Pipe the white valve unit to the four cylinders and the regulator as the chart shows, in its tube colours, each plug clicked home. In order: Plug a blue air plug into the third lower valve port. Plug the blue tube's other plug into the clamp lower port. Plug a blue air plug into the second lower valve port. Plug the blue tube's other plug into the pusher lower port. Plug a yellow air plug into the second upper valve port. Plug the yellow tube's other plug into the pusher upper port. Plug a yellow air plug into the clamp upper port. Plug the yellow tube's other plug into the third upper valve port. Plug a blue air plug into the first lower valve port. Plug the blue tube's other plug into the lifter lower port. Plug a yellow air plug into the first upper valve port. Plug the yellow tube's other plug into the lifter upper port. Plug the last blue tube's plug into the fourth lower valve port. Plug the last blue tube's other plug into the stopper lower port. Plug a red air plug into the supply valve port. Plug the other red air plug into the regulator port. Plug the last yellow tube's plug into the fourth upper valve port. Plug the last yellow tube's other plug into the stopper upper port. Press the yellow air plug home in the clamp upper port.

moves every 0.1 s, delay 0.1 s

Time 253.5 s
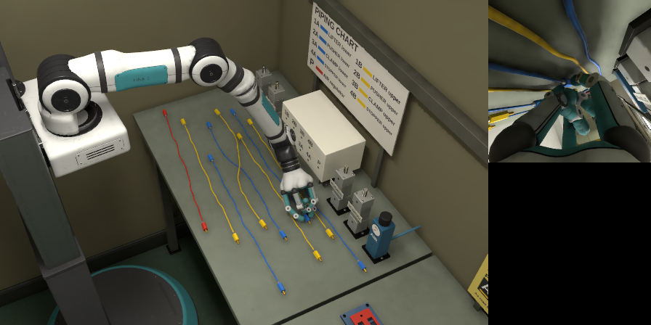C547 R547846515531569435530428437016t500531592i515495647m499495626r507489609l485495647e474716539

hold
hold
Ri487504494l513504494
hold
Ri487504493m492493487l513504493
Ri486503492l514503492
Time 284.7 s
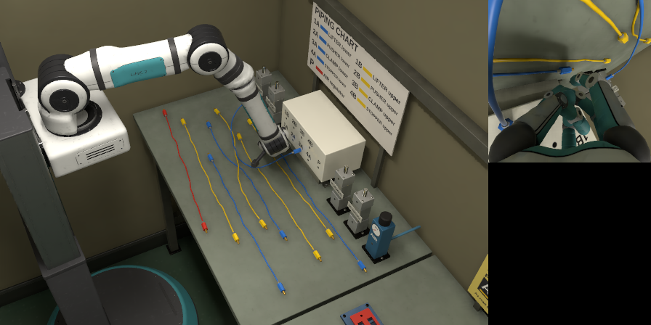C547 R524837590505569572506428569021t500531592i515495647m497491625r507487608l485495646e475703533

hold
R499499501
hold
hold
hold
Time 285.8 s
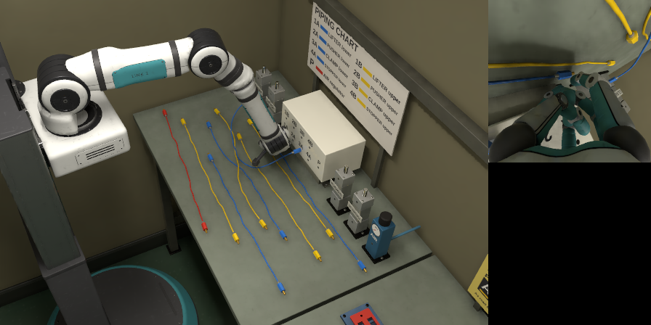C547 R525842596505570572506428569021t500531591i515495647m497491625r507487608l485495646e474709537

hold
R499501499
hold
Ri501500500
Ri491503498l508502499
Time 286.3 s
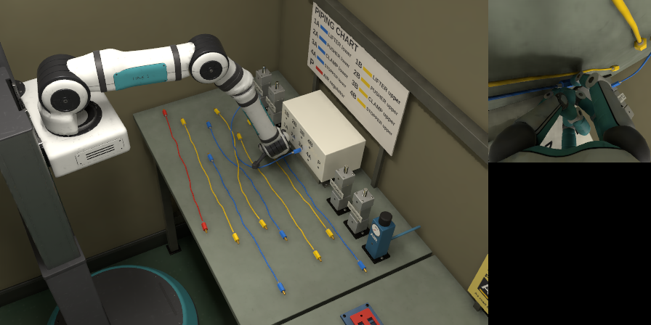C547 R525846596506569572506428569021t500531591i515495647m497491625r507487608l485495646e474713537

Ri486505493l512504494
Ri485505491l514504492
Ri488503492
Ri490501494l510499495
Ri489500494l510498495
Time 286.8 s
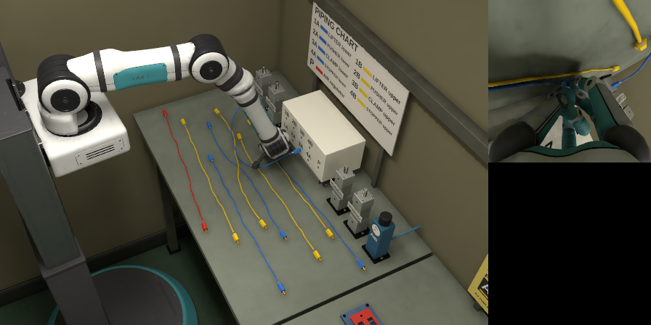C547 R525846596506569572506428569021t500531591i510499645m497491625r507487608l490499645e474713537

hold
Ri489501494
hold
hold
R492494496
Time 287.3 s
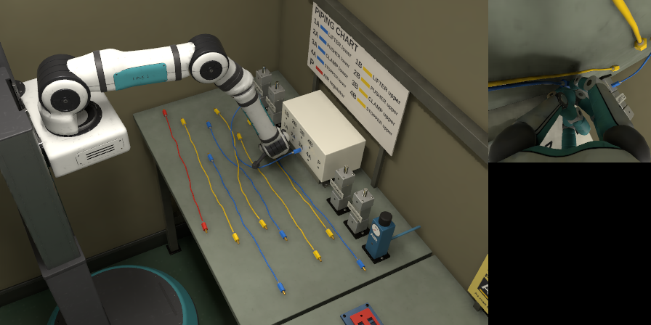C547 R525846596506569572506428569021t500531592i510498645m497491625r507487608l490498645e474713537

R483489491
R474482487500503500500
R469479484500506500500
R468478483499511500500
R469480482499515500500
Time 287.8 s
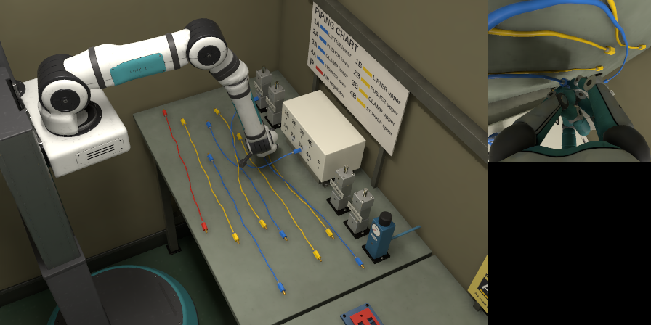C547 R514838591510570571510428569021t500531591i510498645m497491625r507487608l490497645e474701536

R470481482499517501500
R472482482499518501500
R473482481498518501500
R475482478498518501500
R480482475499518500500
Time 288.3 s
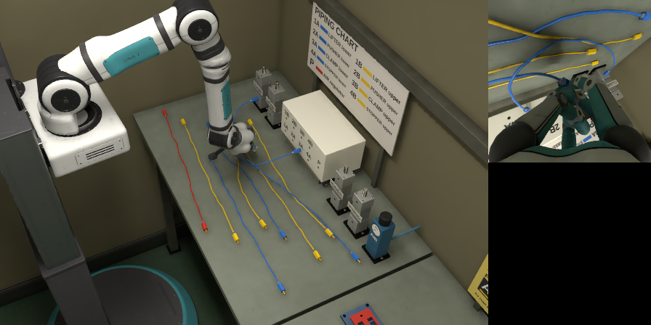C547 R500829581531572562533431564021t500531592i510498645m497491625r507487608l490497645e469684537

R487484474499518500500
R504488479499518501500
R521492487499518501500
R532497498499518501500
R534500506499518501500
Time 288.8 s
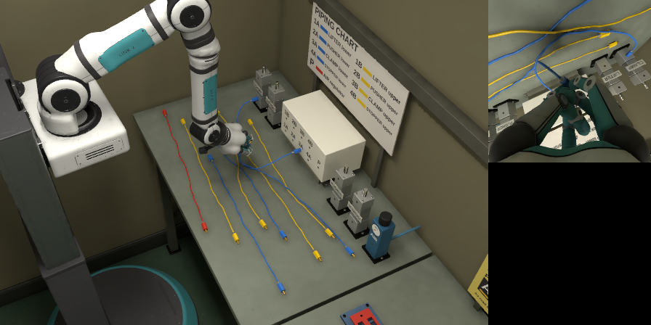C547 R502823570549573547553432551021t500532591i510498645m497491625r507487608l490496645e465675538

R535500511499518501500
R535500513499518501500
R536501515499514501500
R536501516499510501500
R532501513
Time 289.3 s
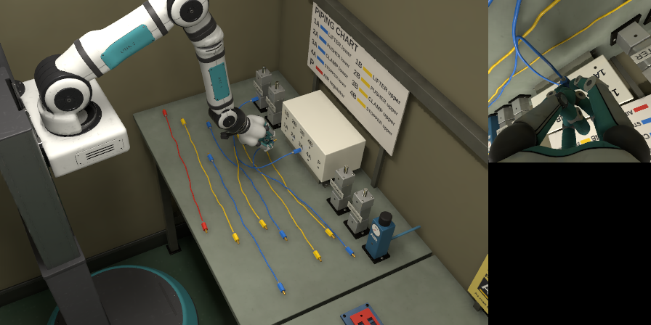C547 R522824577558575531567434535021t500531591i510499645m497491625r507487608l490496645e463677546

R524500510500502500500
R513500505
hold
hold
hold
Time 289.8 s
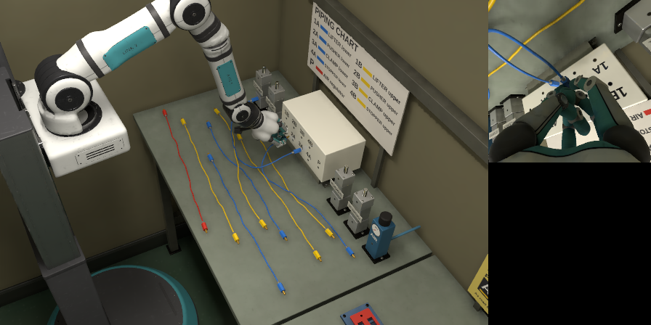C547 R530824581559575529568434533021t500532591i510499645m497491625r507487608l490496645e463680548

hold
hold
R500499498
hold
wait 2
R500503501500498501500
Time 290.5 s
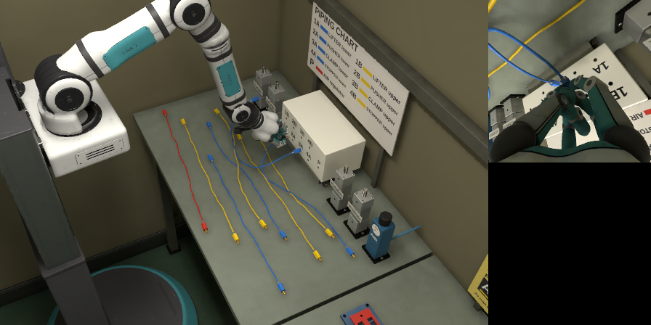C547 R530824581559575529568434533021t500531591i510499645m497491625r507487608l490496645e463680548

R501507502499496502500
R501509503499494502500
R502507503499494502500
R502507502498493503500
R503508502498494503500
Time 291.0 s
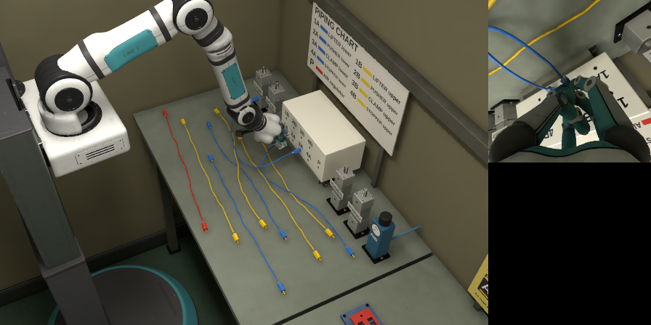C547 R531828582554578532567437540021t500531592i510499645m497491625r508487608l490496645e465683547

R504510503499496502500
R507510505500498501500
R508507504
R507502503
R505497502
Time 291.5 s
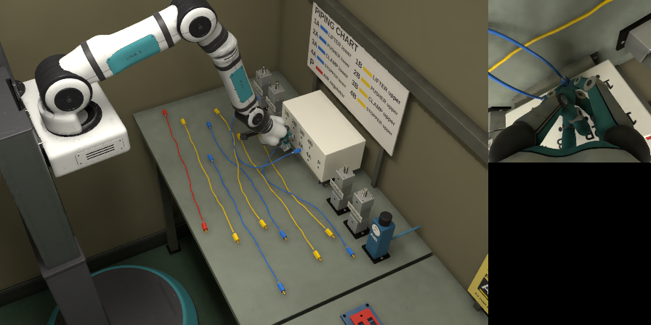C547 R535833585550580534567440544021t500532591i510499645m497491625r507487608l490496645e467689547

R503495501
R503494501
R504494501
R505495502
R505496502
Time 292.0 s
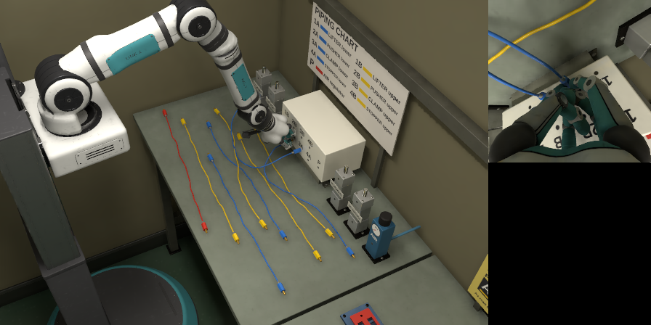C547 R536831586550580533567440544021t500531591i510497646m497491625r507487608l491494645e467688547

R504498501
hold
hold
hold
Ri507498500m491493486l493498500
hold
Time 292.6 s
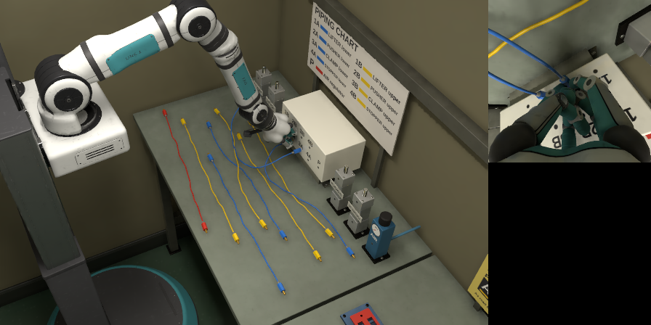C547 R537831586550580533567440544021t500532591i511497646m497491625r507487608l491493645e467688547

Ri508498500r505496486l493498500
R499499499l495499501
Ri501499500l499500500
Ri499500500
Rl501500500
hold
Ri499500500
hold
Ri499500501l500502501
Rl500503502
R499499499i499500501
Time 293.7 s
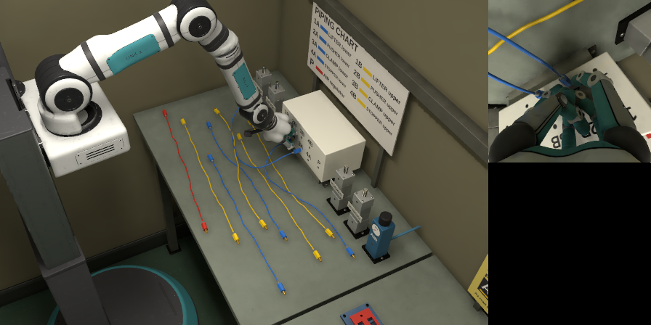C547 R537831586550580534567440544022t500532592i517495646m497490625r508487607l484491645e467688547

R495499498501501499500
R492499496502503497500l501501500
R490499495502504496500
R491499495502504496500l500501500
R491500495502504497500
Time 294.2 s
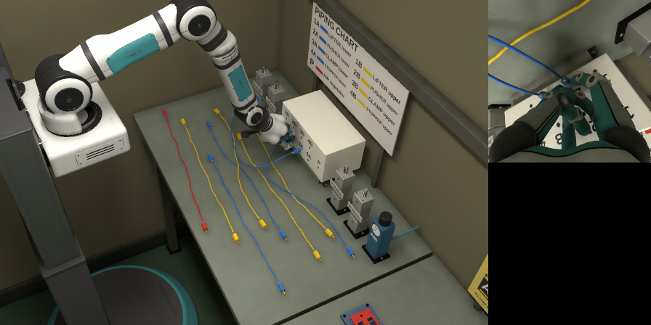C547 R535831585554578533566437540021t500532591i516495647m497491625r507487608l485494647e466688548

R491501495502504497500
R492501496502504496500
R492503496502504496500
R494505497502504496500
R496507497501503497500
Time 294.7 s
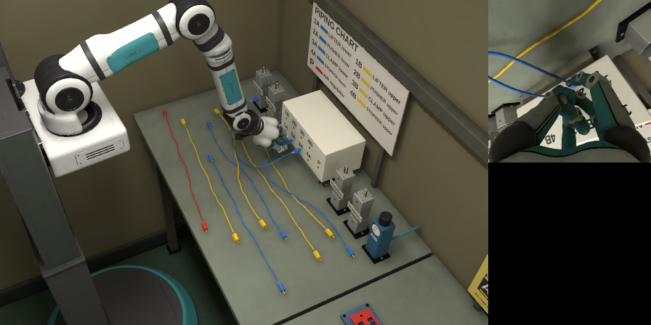C547 R531832583561573532565431533022t500531592i516495647m497490625r507487608l485495647e466689550

hold
hold
R500499499
hold
Ri493502499l507503499
hold
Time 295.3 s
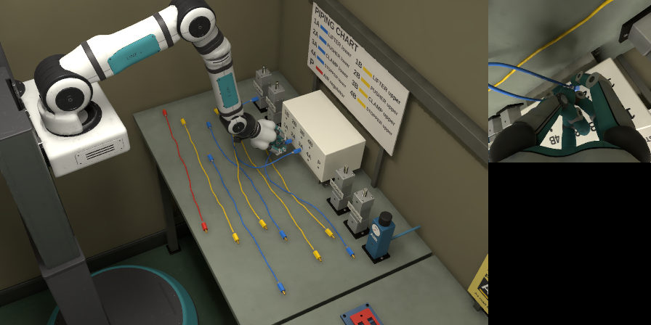C547 R530834583563571531564429531022t500532591i516495647m497490625r507487608l485495647e466691551

Ri493503499l507502499
Ri496501500l504501500
hold
Ri498501500
hold
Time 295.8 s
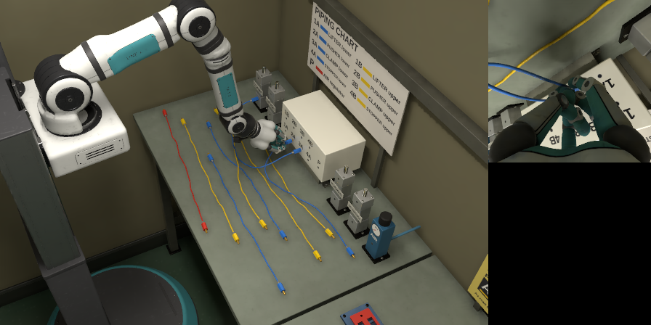C547 R530834583563571531564430531022t500531591i509496647m497490625r507487608l491497647e466691551

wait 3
R505499502
R509498504
R510498504
R510496504501500499500i498504498l502503499
R511496504i496508497l502507498
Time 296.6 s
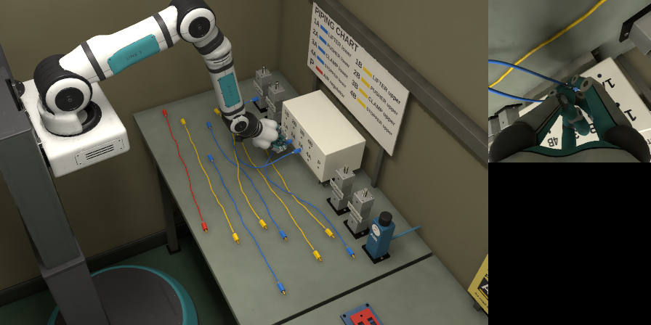C547 R532834584563571530564430531022t500531591i509494648m497490625r507487608l492494647e466692551

R512496505i495513496l502512498
R512495505i492515494l503514497
R513494506i492515494l505514497
R511494505i491515493l505514496
hold
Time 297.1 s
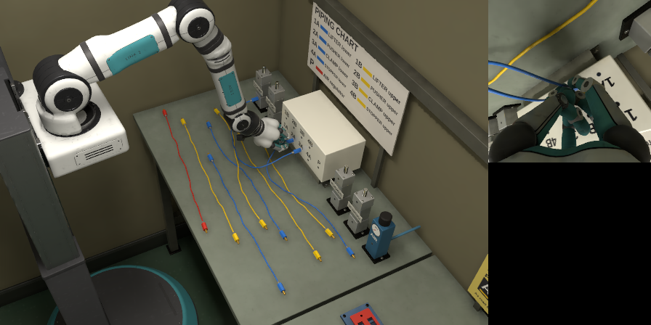C547 R533833584562572530565431531022t500532591i509496647m497490625r507487607l492496647e466692551

R508495503
R504496501
R504497501
hold
Ri497496498l500496499
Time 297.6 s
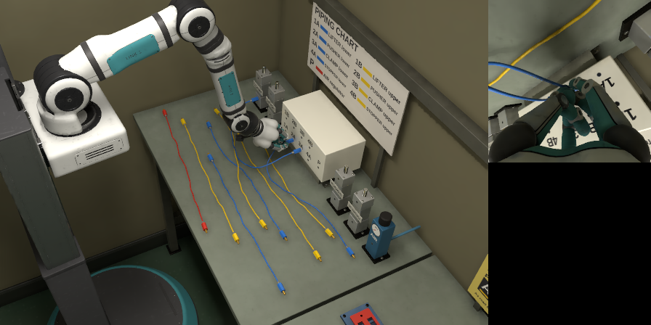C547 R532834584563572531565430531022t500531591i509500647m497490625r507487608l492500647e466691551

Ri496493497l500492499
Ri506494501l493495501
R503498501i509502501l491502501
Ri511510500l489510500
Ri511510500l489510500
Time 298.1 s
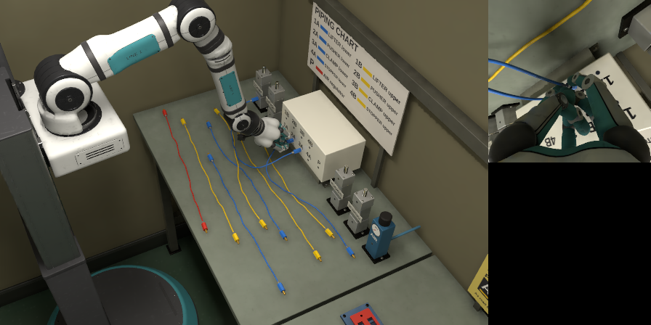C547 R534833585563571531564429531022t500532591i513493648m497490625r508487607l488493647e466691551

Ri503504500l495505500
Ri497497500l502497500
Ri495494499l505494500
Ri496495499l505495500
Rl503497500
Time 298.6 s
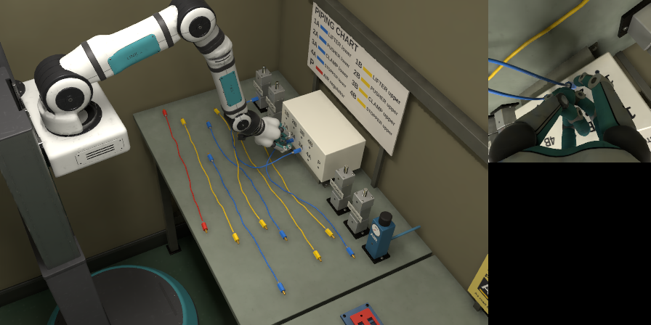C547 R534833585564571531563429531022t500531591i518498647m497490625r507487608l482498647e466691551

hold
Ri499499500
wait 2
R495492492
R492486484500501500500
R495482471500503500500
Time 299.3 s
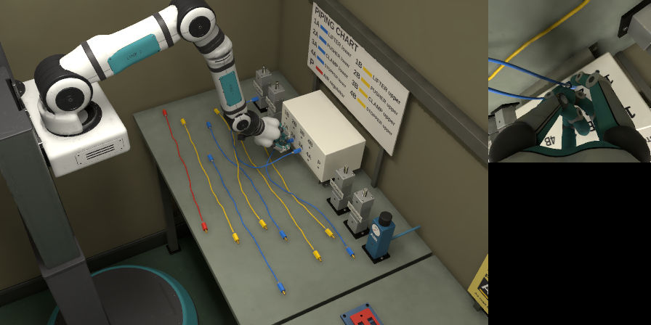C547 R533832584564571531564429531022t500531591i515495647m497490625r507487608l485495647e466690550

R499483461500506500500
R505486455500511500500
R509490456500516500500
R511493458500518500500
R511494459500519499500
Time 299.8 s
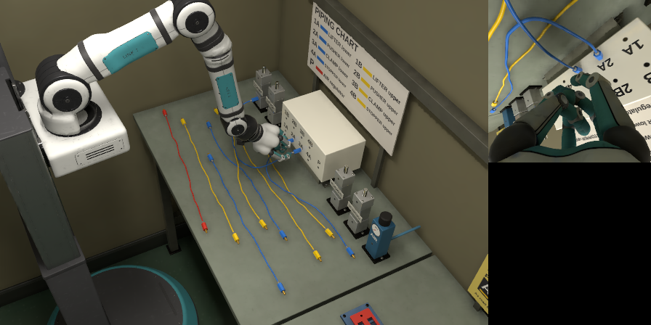C547 R534824564568571521568429521022t500532591i515495647m497490625r508487607l485495647e467682541

R512496459500519499500
R513497459500520500500
R514498460500520500500
R515499461500519500500
R516501461499519500500
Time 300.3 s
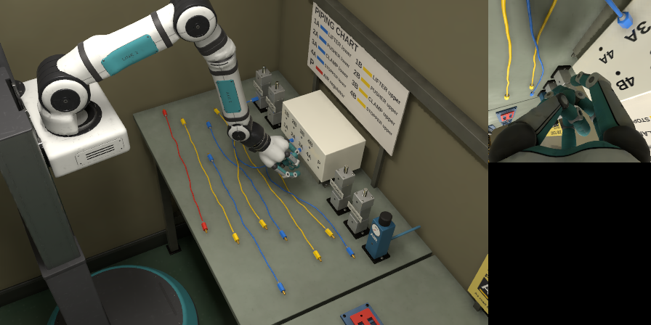C547 R541822542571570497570429496022t500531590i515495647m497490625r507487607l485495647e468681535

R516501461499519500500
R516502462499519499500
R517502461500519499500
R517504461500519500500
R518504462500519500500
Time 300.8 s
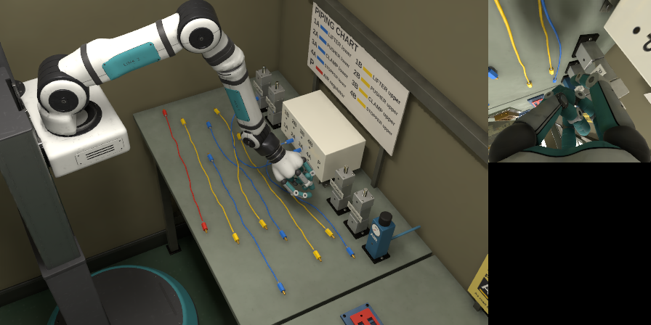C547 R550824521566570473564429473022t500532591i515495647m497490625r508487607l485495647e472685530

R518505463499519500500
R520506463499519500500
R522509462500518500500
R524511461500516499500
R525515463500510499500
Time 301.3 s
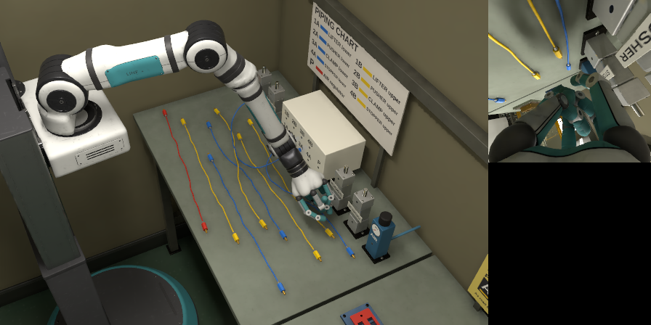C547 R561828501553570452552429453022t500531591i515495647m497490625r507487607l485495647e476696523

R525518469500505500500
R521517480
R516514492
R508508499
hold
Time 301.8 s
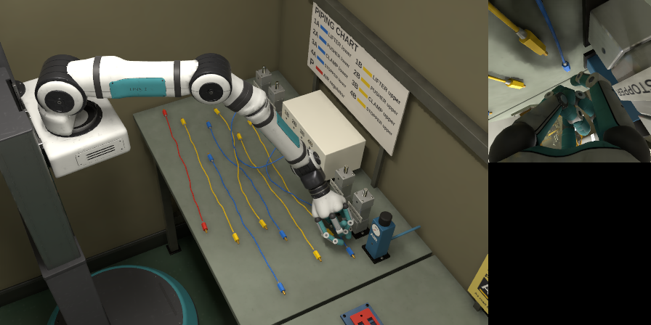C547 R573837487547570447547429448022t500532592i515495647m497490625r508487607l485495647e478714517

hold
hold
hold
hold
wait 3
R503502496499500500500
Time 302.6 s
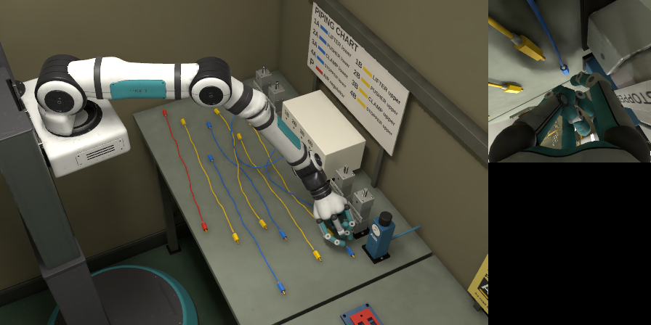C547 R574837487548570447547429448022t500532591i515495647m497490625r508487607l485495647e478715517

R507506492
R506513491
R505516494
R502515497
R500511499
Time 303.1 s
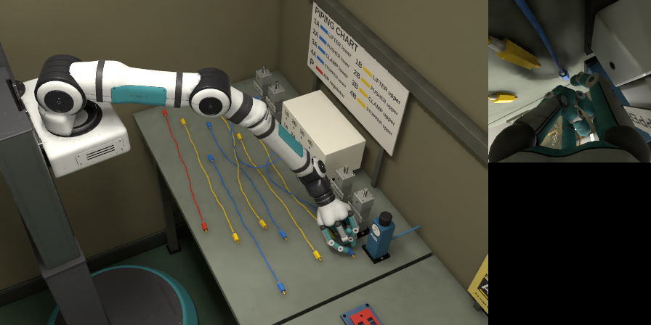C547 R577842484548570446547428448022t500532591i515495647m497490625r507487607l485495647e478724515

hold
hold
hold
hold
Ri488504494l513504493
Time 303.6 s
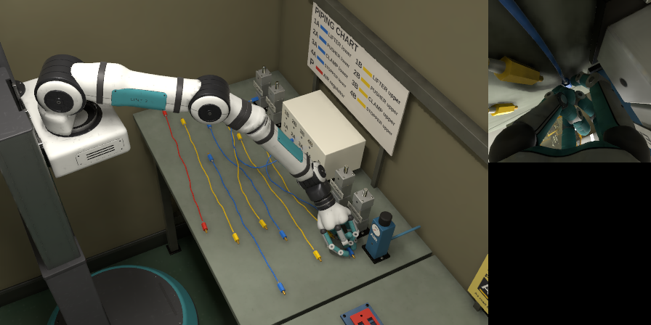C547 R577846484548570446547428448022t500532592i515495647m497490625r508486607l485495647e477728515

hold
Ri488504494l513504493
Ri488503494l513502493
Ri488502494
hold
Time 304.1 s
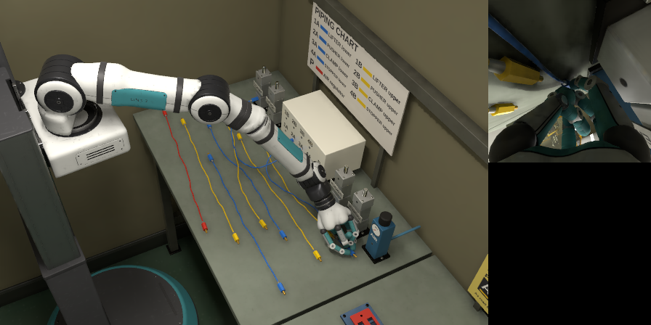C547 R577846484548570446547428448022t500532591i510499645m497490625r508487607l490499645e477728515

Rl514501492
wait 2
R497491501
R496482503500499499500
R493477507500494499500
R489478509500488501500
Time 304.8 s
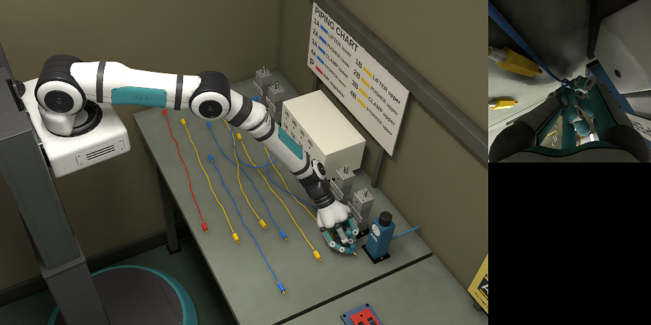C547 R577842484549569447546428449022t500531590i510499645m497490625r507487607l490499645e478723515

R487482510500484501500
R487486510501483501500
R487490510501482501500
R488490510501482501500
R487492511501482502500
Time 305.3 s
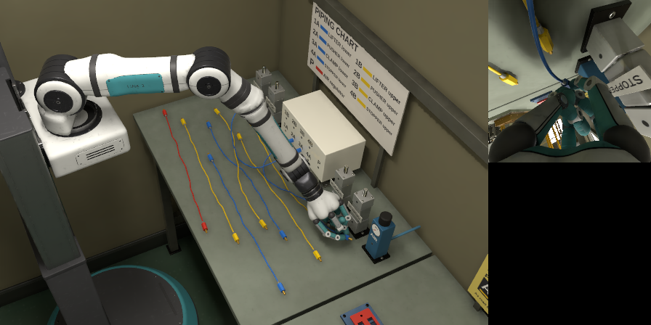C547 R571834490561570462560429463022t500532591i510499645m497490625r508487607l490499645e478704513

R488492512501482502500
R488493512500482501500
R488493512500482501500
R488494512500481501500
R488494512501481501500
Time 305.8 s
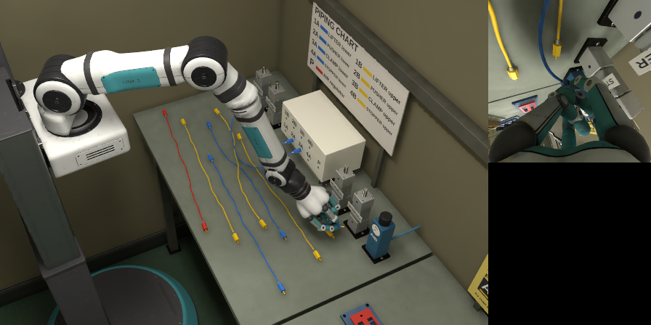C547 R565831497567572484570431484022t500532590i510499645m497490625r507487607l490499645e476695509

R488495513501482501500
R490495514500482501500
R490496514500481502500
R490496515500481502500
R491496515500482501500
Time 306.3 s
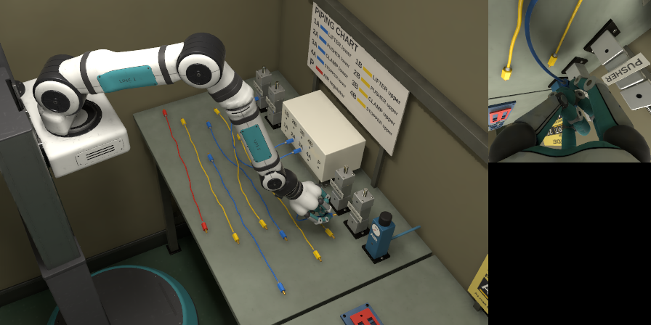C547 R560828505567574507573433508022t500532591i510499645m497490625r508486607l490499645e475690504

R492497516500482501500
R494498519500483501500
R499499522500485501500
R505501521500490501500
R510502517
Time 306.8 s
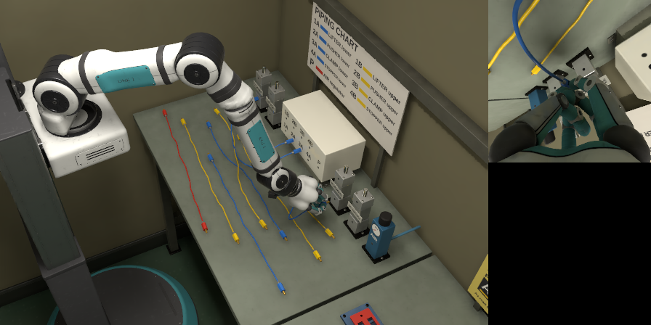C547 R557828515560575526569434531022t500532591i510499645m497490625r508487607l490499645e474689503

R508501509
R502500503
R498499500
hold
hold
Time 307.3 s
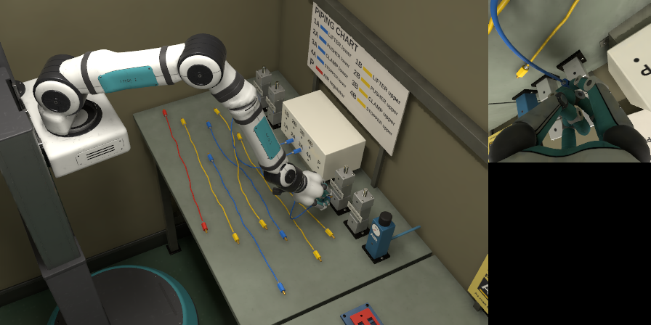C547 R560829519559576528568435533022t500532591i510499645m497490625r508486607l490499645e475691505

hold
R500506503499499502500
R501512506499499504500
R502516507499499504500
R504515506498499503500
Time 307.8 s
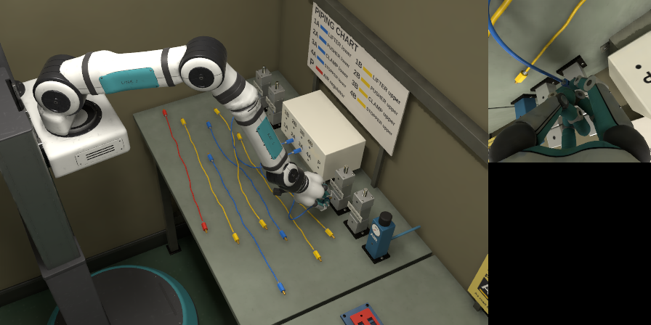C547 R561832521556578528570438535022t500532591i510499645m497490625r508487607l490499645e476693506

R505511506
R506504505
R506500504
R505499503
R504498502
